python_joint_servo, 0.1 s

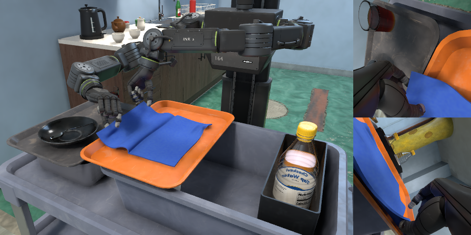R joints 66 33 -54 53 126 -60 -96, 685 -155 944, 44 45 -78, 0 87 50, 14, tips 13 21 105, 13 58 105, 5 36 62, -9 34 55, -17 33 50. L joints 95 -10 -95 70 74 -72 -23, 527 -159 943, 50 43 -75, 0 87 50, 15, tips 13 -20 104, 13 -59 105, 5 -37 62, -8 -34 56, -18 -33 50. Torso joints 664. Camera 1193 320 1291, -79 -43 -43, -48 88 0
right.servo_j([1.159, 0.569, -0.944, 0.917, 2.193, -1.042, -1.682])
right.gripper.move(0.014)
right.move_thumb(0.013, 0.021, 0.105)
right.move_index(0.013, 0.058, 0.105)
right.move_middle(0.005, 0.036, 0.062)
right.move_ring(-0.009, 0.034, 0.055)
right.move_little(-0.017, 0.033, 0.050)
left.servo_j([1.656, -0.172, -1.655, 1.228, 1.291, -1.260, -0.395])
left.gripper.move(0.015)
left.move_thumb(0.013, -0.020, 0.104)
left.move_index(0.013, -0.059, 0.105)
left.move_middle(0.005, -0.037, 0.062)
left.move_ring(-0.008, -0.034, 0.056)
left.move_little(-0.018, -0.033, 0.050)
torso.move(0.664)

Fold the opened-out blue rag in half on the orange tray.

right.servo_j([1.158, 0.567, -0.939, 0.899, 2.196, -1.053, -1.696])
right.gripper.move(0.007)
right.move_thumb(0.013, 0.026, 0.105)
right.move_index(0.013, 0.053, 0.105)
right.move_little(-0.018, 0.033, 0.049)
left.servo_j([1.651, -0.186, -1.657, 1.209, 1.289, -1.256, -0.400])
left.gripper.move(0.010)
left.move_thumb(0.013, -0.024, 0.104)
left.move_index(0.013, -0.055, 0.105)
left.move_middle(0.004, -0.037, 0.063)
left.move_ring(-0.009, -0.034, 0.056)
